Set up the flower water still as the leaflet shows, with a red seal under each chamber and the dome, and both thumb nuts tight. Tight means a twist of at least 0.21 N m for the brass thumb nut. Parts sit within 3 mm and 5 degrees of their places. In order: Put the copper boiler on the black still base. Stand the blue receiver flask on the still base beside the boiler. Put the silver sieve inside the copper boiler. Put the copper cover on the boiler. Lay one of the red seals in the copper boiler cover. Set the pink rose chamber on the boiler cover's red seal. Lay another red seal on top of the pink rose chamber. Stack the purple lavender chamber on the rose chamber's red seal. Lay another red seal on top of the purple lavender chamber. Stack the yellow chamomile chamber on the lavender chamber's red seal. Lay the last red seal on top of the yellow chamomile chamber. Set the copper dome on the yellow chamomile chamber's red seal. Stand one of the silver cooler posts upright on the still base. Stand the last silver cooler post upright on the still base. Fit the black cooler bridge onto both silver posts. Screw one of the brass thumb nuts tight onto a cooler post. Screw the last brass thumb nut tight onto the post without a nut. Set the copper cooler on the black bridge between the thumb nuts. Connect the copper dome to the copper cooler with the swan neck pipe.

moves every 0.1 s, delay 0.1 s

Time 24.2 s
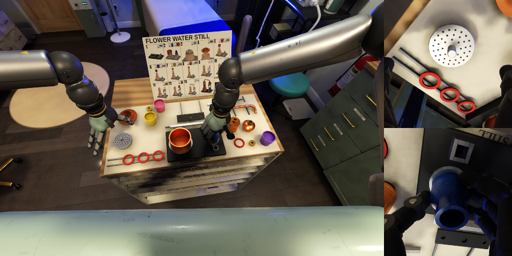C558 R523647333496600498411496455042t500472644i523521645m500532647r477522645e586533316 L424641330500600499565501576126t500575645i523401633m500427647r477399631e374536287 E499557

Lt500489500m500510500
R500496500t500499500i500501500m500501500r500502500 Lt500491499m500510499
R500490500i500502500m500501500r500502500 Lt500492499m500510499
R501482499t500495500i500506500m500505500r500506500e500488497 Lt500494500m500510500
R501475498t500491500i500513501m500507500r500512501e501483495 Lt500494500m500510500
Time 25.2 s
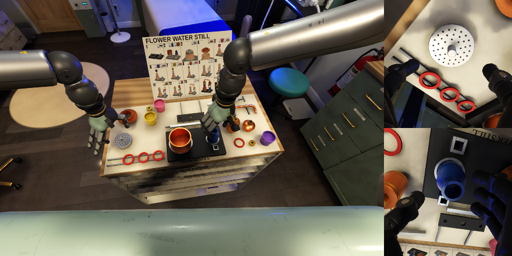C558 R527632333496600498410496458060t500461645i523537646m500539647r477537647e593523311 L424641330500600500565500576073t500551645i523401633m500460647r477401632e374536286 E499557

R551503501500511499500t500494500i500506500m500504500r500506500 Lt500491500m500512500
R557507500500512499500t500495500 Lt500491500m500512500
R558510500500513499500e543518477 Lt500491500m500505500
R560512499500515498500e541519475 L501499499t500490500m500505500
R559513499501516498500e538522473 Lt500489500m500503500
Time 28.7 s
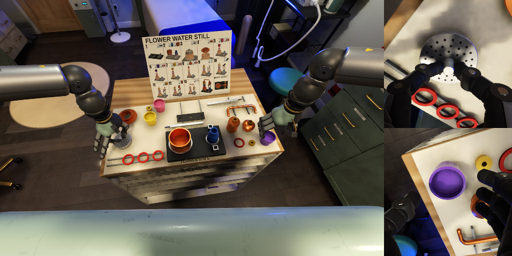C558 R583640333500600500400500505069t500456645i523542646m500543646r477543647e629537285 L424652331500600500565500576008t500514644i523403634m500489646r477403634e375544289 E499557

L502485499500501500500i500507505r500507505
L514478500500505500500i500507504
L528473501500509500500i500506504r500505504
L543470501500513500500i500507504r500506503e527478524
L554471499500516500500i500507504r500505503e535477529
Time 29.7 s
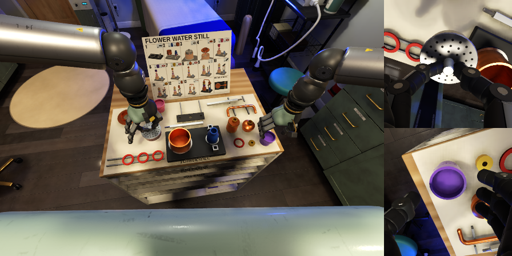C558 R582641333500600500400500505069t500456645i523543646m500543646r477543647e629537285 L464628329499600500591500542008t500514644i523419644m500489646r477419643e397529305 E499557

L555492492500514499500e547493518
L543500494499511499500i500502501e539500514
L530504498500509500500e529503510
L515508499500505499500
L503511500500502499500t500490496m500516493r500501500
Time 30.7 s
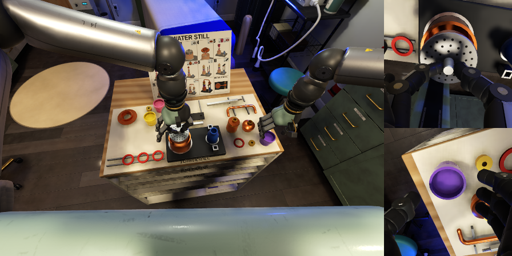C558 R582641333500600500400500505069t500456645i523543646m500543646r477543647e629537285 L487629327500600500598500521009t500515645i523423645m500488646r477423645e421528315 E499557

L500503499501500501500
L500505498
L499505498
L499505498
L499505498
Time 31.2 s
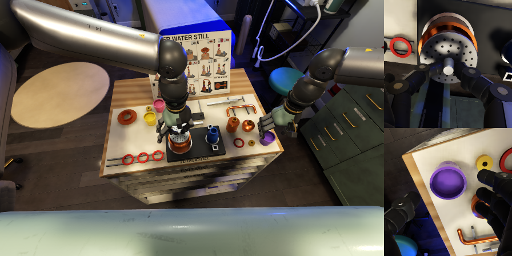C558 R582641333500600500400500505069t500456645i523542646m500543646r477543647e629537285 L488632327499600501598501521009t500515645i523423645m500488646r477423645e422529316 E499557

L500505498
L500505499
L499505499
L499505499
L499504499
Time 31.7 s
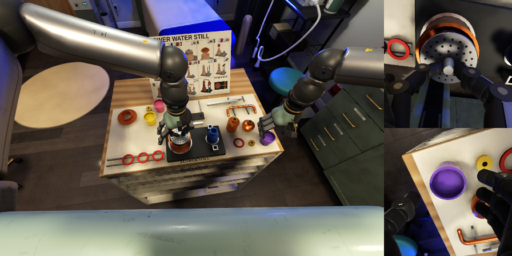C558 R582641333500600500400500505069t500456645i523543646m500543646r477543647e629537285 L488635327499600500598501521009t500515645i523423645m500488646r477423645e423531316 E499557

L499504499
L499504499
L499504499
L499504499
L499505499
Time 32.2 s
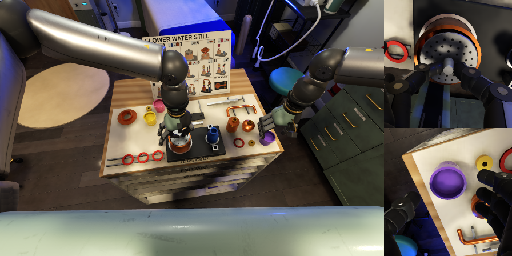C558 R582641333500600500400500505069t500456645i523543646m500543646r477543647e629537285 L488638327499600501598501521009t500515645i523423645m500488646r477423645e423533317 E499557

L499506499
L499506499m500512495r500499500
L499505498m500511496
L499505498
L499505499
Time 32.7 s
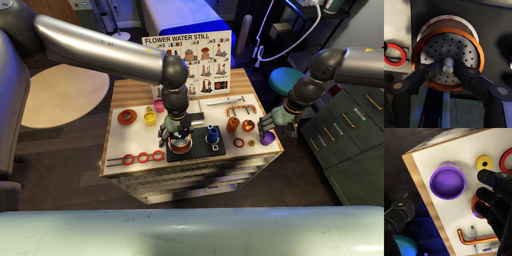C558 R582641333500600500400500505069t500456645i523543646m500543646r477543647e629537285 L488641327499600501598501521009t500514645i523423645m500488647r477422645e424535317 E499557

L499504499
L499504499
L499505499
L499505499
L499504499
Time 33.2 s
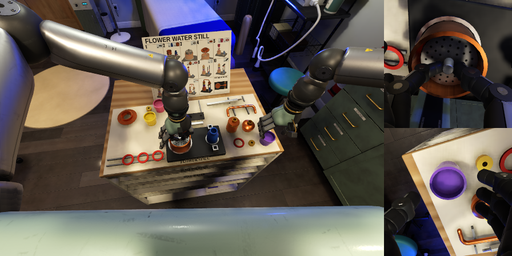C558 R582641333500600500400500505069t500456645i523543646m500543646r477543647e629537285 L488644327499600500598501521009t500514645i523423645m500488647r477422645e424537318 E499557

L499504499
L499505499
L499504498
L499502498t500493497m500511495
Lt500491496m500514494
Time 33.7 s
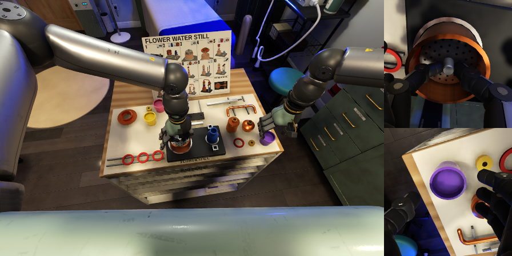C558 R582641333500600500400500505069t500456645i523543646m500543646r477543647e629537285 L488646327499600501598501521009t500514645i523423645m500488646r477422645e424539318 E499557

Lt500490496m500516493
Lt500488495m500518492
Lt500486494m500522490
L498500499t500485494m500523489
L498499499
hold
L498500499t500488495m500518492r500501500
Lt500493497m500511495
L498501499t500496499m500506498
Lt500499500m500502500r500499500
L499500499t500500499m500501500
Lt500500499m500499500
Lt500500499
Lt500501500m500499499
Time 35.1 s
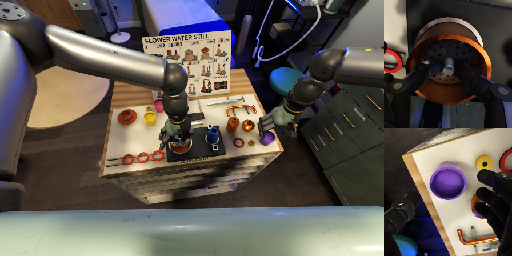C558 R582641333500600500400500505069t500456645i523543646m500543646r477543647e629537285 L488646327499600501598501521011t500516644i523423645m500487647r477422645e424539318 E499557

Lt500504500m500496499
Lt500506500i500489495m500494500r500490495
L499500499500500500500t500507501i500486492m500492501r500486492
Lt500507501i500486492m500490502r500486492
L499500499t500508501i500489492m500488502r500487491
Lt500508501i500488491m500487502r500488491
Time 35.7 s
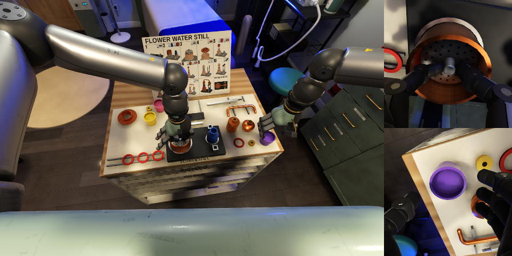C558 R582641333500600500400500505069t500456645i523543646m500543646r477543647e629537285 L488646327499600501598501521012t500517644i523409638m500488645r477409638e424539318 E499557

Lt500509501i500490492m500486502
Lt500510502m500485503r500494495
L498498499m500484503
L499492499t500511503m500482503
L499485499i500499499m500482503
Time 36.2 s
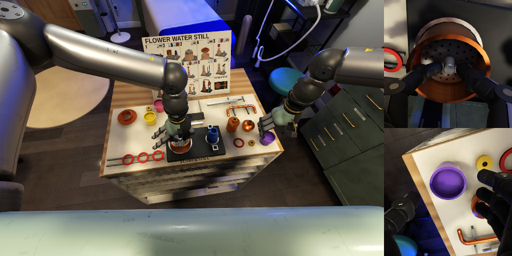C558 R582641333500600500400500505069t500456645i523543646m500543646r477543647e629537285 L488645327499600501598501521018t500520644i523398630m500485645r477398630e424538318 E499557

L498480498t500508501m500486502
L496478499500499500500t500499499m500502499
L490481505500497500500t500490497i500502502m500517496r500501501
L481486513500494500500t500488497i500504503m500519495r500502502e486489494
L467491521500490500500t500499499i500503502m500504498r500501501
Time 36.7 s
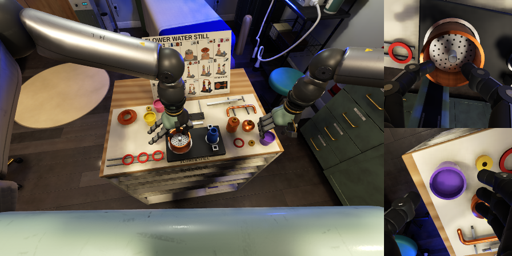C558 R582641333500600500400500505069t500456645i523543646m500543646r477543647e629537285 L483635330499600501597501526020t500521644i523399631m500484645r477398630e419531315 E499557

L455495527500487500500t500516501i500499499m500482502r500500499
L448499529500484499500t500524502i500496497m500472503r500498498
L446504528500482499500t500521501i500497498m500476502
L447508525500481500500i500499499
L450510524501480500500r500496497
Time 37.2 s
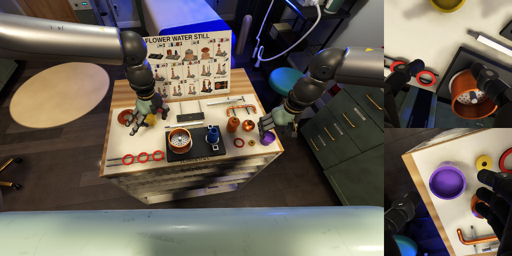C558 R582640333500600500400500505069t500456645i523542646m500543646r477543647e629537285 L460635343500600500586500550061t500540645i523397629m500461647r477400631e404532310 E499557

L451512525501479500500
L451513525500479500500r500498498e487509494
L450513525500478500500
L453511523501479500500
L459509520501482500500
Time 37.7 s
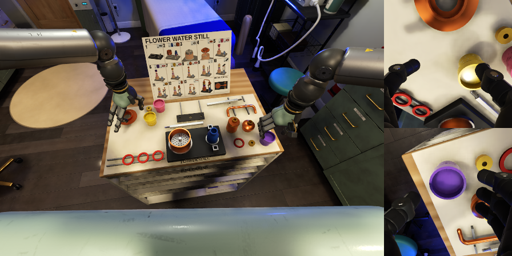C558 R582641333500600500400500505069t500456645i523542646m500543646r477543647e629537285 L433642358500600499560500580068t500544645i523398629m500458647r477397629e393537305 E499557

L468505516501486500500
L479502510500491500500
L488501505500495501500
L495500502
hold
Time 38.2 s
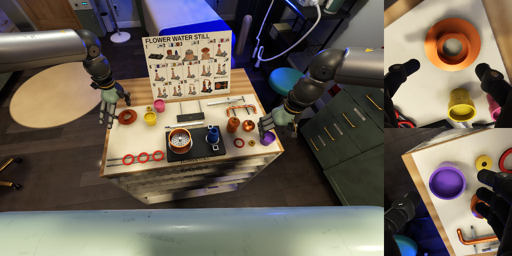C558 R582641333500600500400500505069t500456645i523543646m500543646r477543647e629537285 L420645364500600500543500590068t500544645i523398629m500458647r477397629e391541304 E499557

hold
L500506500
L500513502
L500518502
L501519501t500498500m500502500
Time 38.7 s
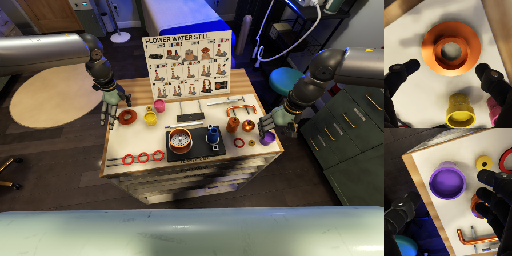C558 R582641333500600500400500505069t500456645i523543646m500543646r477543647e629537285 L420650365500600500543500590069t500544645i523398629m500458647r477397629e392544305 E499557

L500515500t500495500m500505500
L499511499
L499506499t500495500m500505500
L500503499t500495500m500505500
Lt500495500m500505500
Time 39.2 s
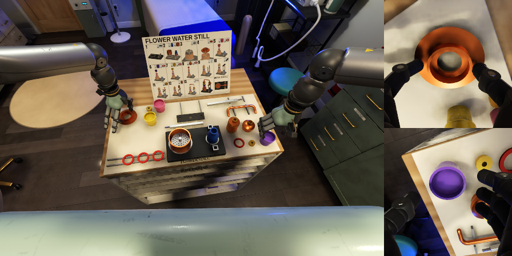C558 R582641333500600500400500505069t500456645i523543646m500543646r477543647e629537285 L420656366500600500543500590058t500539645i523398629m500463647r477397629e394547306 E499557

Lt500501500m500505500
L500500498t500501500m500505500
Lt500496499m500505499r500501501
Lt500489498i500503503m500513497r500505504
Lt500482496i500506505m500522494r500506505
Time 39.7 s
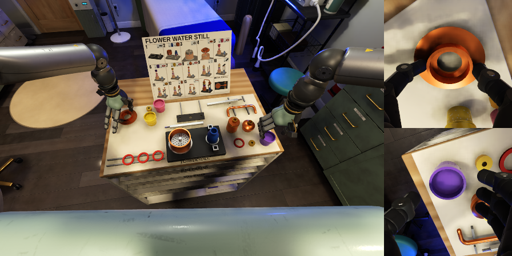C558 R582641333500600500400500505069t500456645i523543646m500543646r477543647e629537285 L420656366500600500543500590054t500539645i523398629m500467647r477397629e394548306 E499557

Lt500481496i500506505m500524493r500506505
L500498499t500481496i500506505m500524493r500506505
L500493499i500506505m500525493r500506505
L501487498i500507505r500507505
L505482493500502499500i500507505r500507504
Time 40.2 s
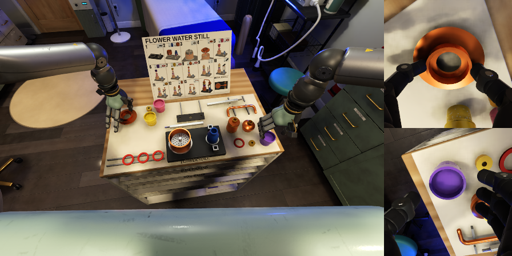C558 R582641332500600500400500505069t500456645i523543646m500543646r477543647e629537285 L421653366500600500543500590051t500536645i523407637m500468646r477407637e393546305 E499557

L510478486500505500500i500507504r500506504
L520473479500508500500i500507504r500506504
L530469473500511500500i500506504r500507504e497479495
L536467472500513500500i500506503r500504502e502478498
L541467472500516500500e507480501
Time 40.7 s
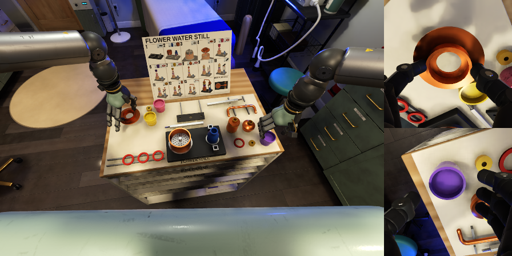C558 R583641332500600500400500505069t500456645i523543646m500543646r477543647e629537285 L431641356500600500556500583051t500536645i523415642m500468646r477416643e390539302 E499557

L545473472499519500500i500502501r500502501e513485506
L548481473499521500500i500503501e519487510
L551489475499522500500e526489514
L553495476499522500500
L556498477500522499500
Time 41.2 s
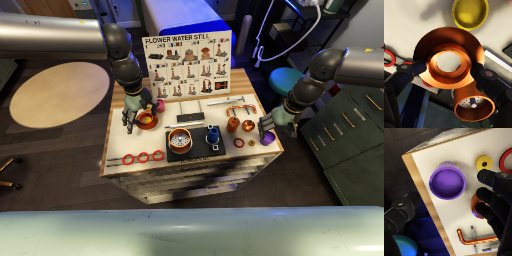C558 R583641333500600500400500505069t500456645i523543646m500543646r477543647e629537285 L457630342499600500582501557051t500536645i523421645m500468646r477419644e397530306 E499557

L554499477500520499500
L548499475500517500500
L542499476500514500500
L532500479500511499500
L521501485500508499500
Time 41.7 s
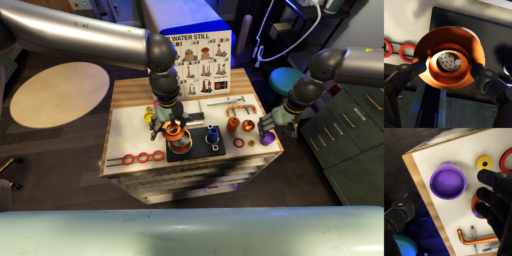C558 R582641333500600500400500505069t500456645i523543646m500543646r477543647e628537285 L485631329499600500597500525051t500536645i523422645m500468646r477419644e418529315 E499557

L510505491500505499500e511501503
L502508496
L498506499
hold
L499499499500500500500
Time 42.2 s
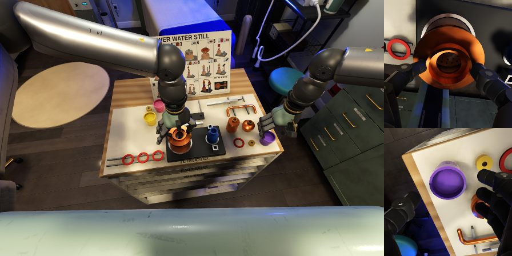C558 R582641333500600500400500505069t500456645i523543646m500543646r477543647e629537285 L488634327500600500598500521051t500536645i523422645m500468646r477419644e421531316 E499557

hold
hold
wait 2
L498499500
hold
hold
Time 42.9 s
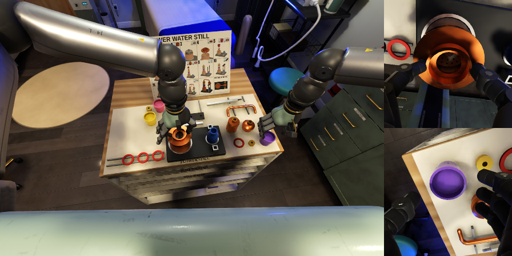C558 R582641333500600500400500505069t500456645i523543646m500543646r477543647e629537285 L487634327500600500598500521051t500536645i523422645m500468646r477419644e421531316 E499557

hold
L499500498
L499502499
L499504499
L499504499
L499505499
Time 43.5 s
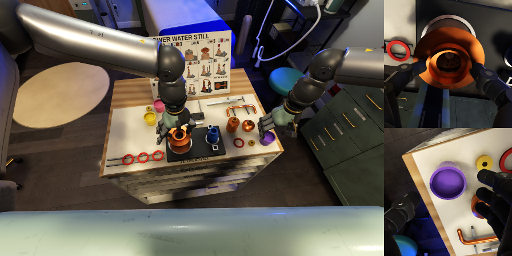C558 R582641333500600500400500505069t500456645i523543646m500543646r477543647e629537285 L487635327500600500598500521051t500536645i523422645m500468646r477419644e421531316 E499557

L498505500
L498503500
hold
hold
L499500499t500490498m500514497
Lt500499500m500501500
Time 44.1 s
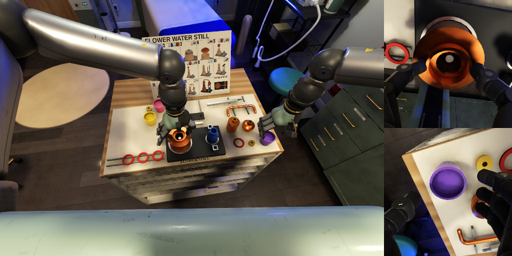C558 R582641333500600500400500505069t500456645i523543646m500543646r477543647e629537285 L487637328500600500598500521051t500536645i523422645m500467646r477419644e422533316 E499557

Lt500501500m500499500
hold
Lt500501500
Lt500501500m500499500
Lt500505500m500496500
Lt500508500i500488494m500491500r500489494
Li500486492m500492500r500484490
Lt500504500i500486492m500495500r500485490
Lt500501500i500487491r500490493
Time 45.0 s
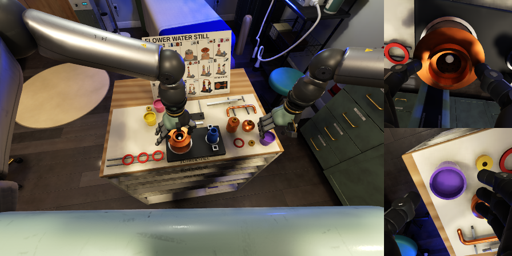C558 R582641333500600500400500505069t500456645i523543646m500543646r477543647e629537285 L487637328500600500598500521069t500544645i523411640m500458647r477408638e422533316 E499557

Li500489491r500493494
Li500492493r500494494
Li500495496r500495496
L499495499
L499489499
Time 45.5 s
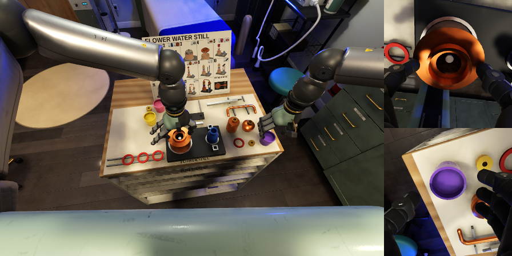C558 R582641333500600500400500505069t500456645i523543646m500543646r477543647e629537285 L487637328500600500598500521070t500545645i523399630m500457646r477399630e422533316 E499557

L499486499
L499487499
L499490499
hold
hold
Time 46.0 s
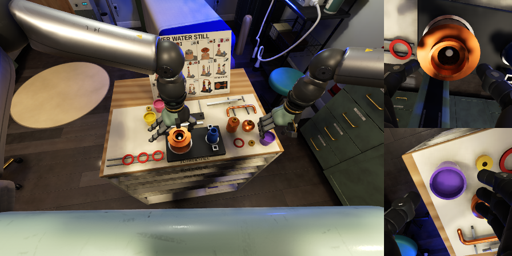C558 R582641333500600500400500505069t500456645i523543646m500543646r477543647e629537285 L487631328500600500598500521070t500545645i523397629m500457646r477397629e421529315 E499557

hold
Lt500501501m500499501
Lt500508503m500492502
Lt500518503m500481502
Lt500527500m500476500
Lt500524498m500476498
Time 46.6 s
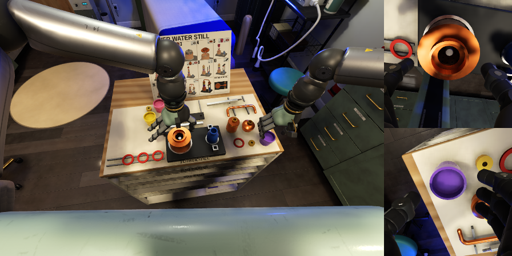C558 R582641333500600500400500505069t500456645i523542646m500543646r477543647e629537285 L487631328500600500598500521101t500559648i523397629m500441649r477397629e421529315 E499557

hold
hold
hold
hold
L494497497500496500500t500498500m500503500
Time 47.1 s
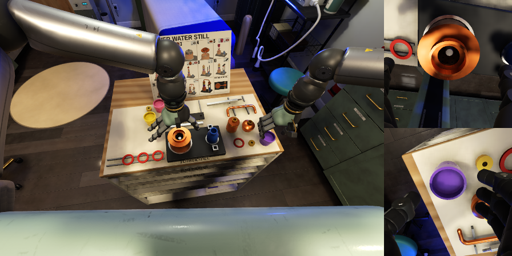C558 R582641333500600500400500505069t500456645i523543646m500543646r477543647e629537285 L487631328500600500598500521126t500575645i523397629m500426647r477397629e421529315 E499557

L489495494500492500500t500494500m500507500
L481496491500485500500t500491500m500510500
L476499488500479500500t500489500m500510500
L476504486500476500500t500490499m500510499
L479507486500475500500t500492499m500510499
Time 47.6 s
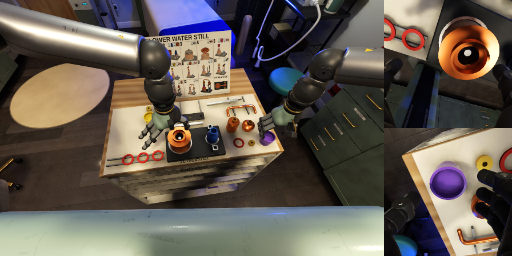C558 R582641333500600500400500505069t500456645i523543646m500543646r477543647e629537285 L479631324500600500589500545110t500565646i523398629m500438647r477398629e413530313 E499557

L482509487500474500500t500494500m500511500e484507495
L485509489500474500500t500494500m500511500
L487510490500474500500t500494500m500512499
L487511490500474500500t500492500m500512494
L484516489499474501500t500489500m500512489
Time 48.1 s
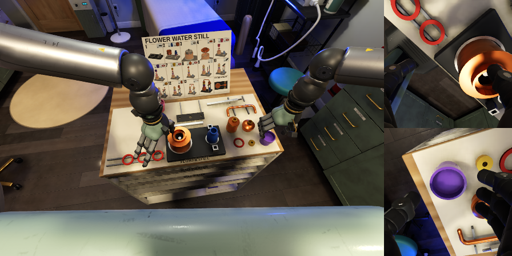C558 R582641333500600500400500505069t500456645i523543646m500543646r477543647e629537285 L471635318501600501557498582087t500559645i523398629m500454646r477398629e404534310 E499557

L484523490498475501500t500488500m500506493
L486525493499479500500t500490497m500504493
L485534492497483502500t500487495
L492526497498489501500t500488492
L497511498499495500500
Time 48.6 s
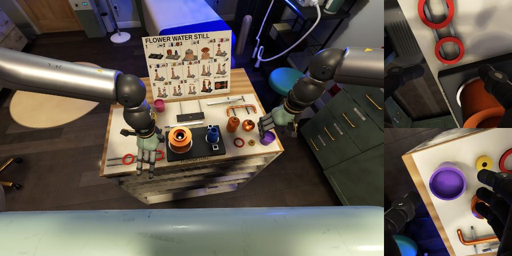C558 R583640333500600500400500505069t500456645i523543646m500543646r477543647e629537285 L464648314500600500521500598062t500544642i523398629m500465635r477398629e398544309 E499557

L499503497500498500500t500495493
L499500497t500497496m500501500
Lt500499502i500501501m500506499r500501501
Lt500502502i500500499m500499500r500500499
L500501500t500499500m500501500
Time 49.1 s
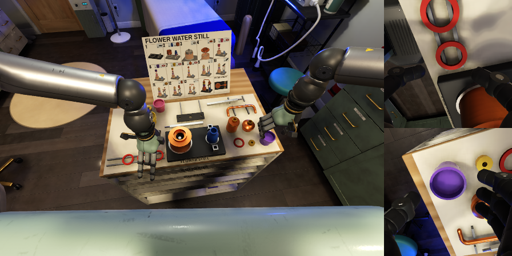C558 R582640333500600500400500505069t500456645i523543646m500543646r477543647e629537285 L463650314500600500518500598052t500537635i523398630m500468634r477398629e397546309 E499557

L500506501t500500498m500497501e504501502
L501513502t500499497i500496496r500496497
L501517501i500496496r500496496
L500518500i500496496m500499500
L499515500i500496496r500499499
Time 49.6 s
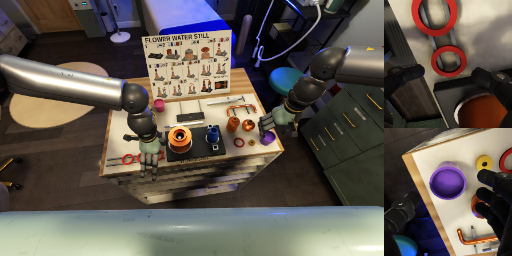C558 R582640333500600500400500505069t500456645i523543646m500543646r477543647e629537285 L464655315500600500518500598053t500536633i523401632m500465635r477398630e399548310 E499557

L499511499t500499498i500497497m500501498
L500507499t500495496m500505496
L500504499
Lm500504497
Lm500503499
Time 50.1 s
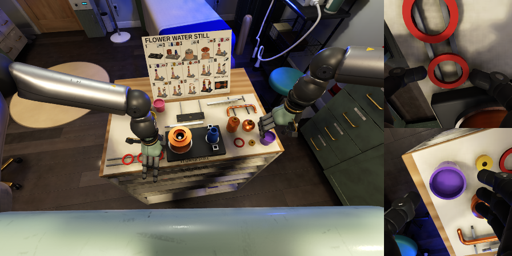C558 R582640333500600500400500505069t500456645i523543646m500543646r477543647e629537285 L464660315500600500518500598045t500532629i523402633m500470631r477397629e400552310 E499557

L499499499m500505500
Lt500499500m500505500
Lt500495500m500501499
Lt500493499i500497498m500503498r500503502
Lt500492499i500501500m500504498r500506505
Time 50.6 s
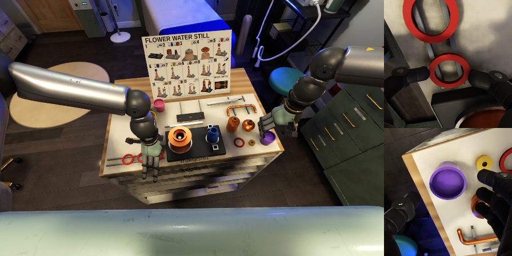C558 R582640333500600500400500505069t500456645i523543646m500543646r477543647e629537285 L464660315500600500518500598042t500531629i523402633m500471631r477397629e400552310 E499557

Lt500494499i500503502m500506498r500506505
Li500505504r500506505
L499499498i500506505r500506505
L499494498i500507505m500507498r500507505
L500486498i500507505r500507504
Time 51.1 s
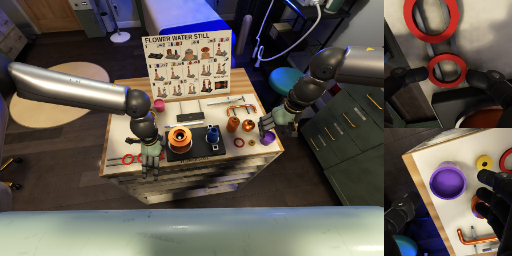C558 R582640333500600500400500505069t500456645i523543646m500543646r477543647e629537285 L464660315500600500518500598041t500529629i523406636m500471631r477406636e400552310 E499557

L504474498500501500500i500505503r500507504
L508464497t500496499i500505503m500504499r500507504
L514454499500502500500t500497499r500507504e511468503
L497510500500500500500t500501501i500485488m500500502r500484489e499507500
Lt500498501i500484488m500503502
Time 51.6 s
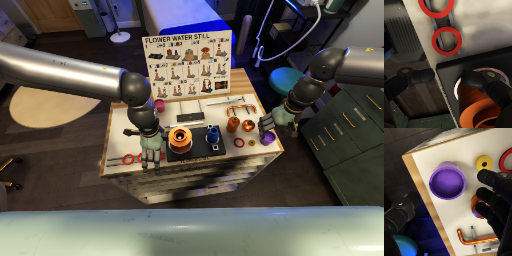C558 R582640333500600500400500505069t500456645i523543646m500543646r477543647e628537285 L466649315500600501520499598028t500524628i523412640m500478629r477414641e400545311 E499557

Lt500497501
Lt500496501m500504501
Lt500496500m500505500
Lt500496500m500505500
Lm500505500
